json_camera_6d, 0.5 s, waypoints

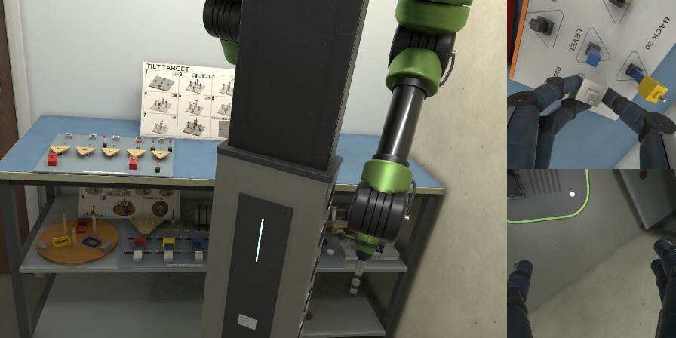R 303 295 1243, -5 81 59, 37 -53 76, 126, tips 0 -75 146, 12 74 147, -12 74 147. L 179 -209 1733, -12 90 42, -46 -42 78, 11, tips 0 17 145, 12 -17 146, -12 -5 146. Base. Camera 1509, 12 -90 -42
{"right": {"position": [0.303, 0.295, 1.243], "rotation": [-0.927, -0.254, 0.277, 0.373, -0.532, 0.760], "gripper": 0.126, "thumb": [0.000, -0.075, 0.146], "index": [0.012, 0.074, 0.147], "middle": [-0.012, 0.074, 0.147]}, "left": {"position": [0.179, -0.209, 1.733], "rotation": [-0.879, 0.099, -0.467, -0.462, -0.424, 0.779], "gripper": 0.011, "thumb": [0.000, 0.017, 0.145], "index": [0.012, -0.017, 0.146], "middle": [-0.012, -0.005, 0.146]}, "base": [0.000, 0.000, 0.000]}

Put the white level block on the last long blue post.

{"right": {"position": [0.303, 0.295, 1.243], "rotation": [-0.927, -0.253, 0.277, 0.373, -0.532, 0.760], "gripper": 0.126, "thumb": [0.000, -0.075, 0.146], "index": [0.012, 0.074, 0.147], "middle": [-0.012, 0.074, 0.147]}, "left": {"position": [0.175, -0.208, 1.733], "rotation": [-0.879, 0.099, -0.467, -0.462, -0.423, 0.779], "gripper": 0.000, "thumb": [0.000, 0.011, 0.143], "index": [0.012, -0.006, 0.142], "middle": [-0.012, -0.004, 0.146]}, "base": [0.000, 0.000, 0.000]}
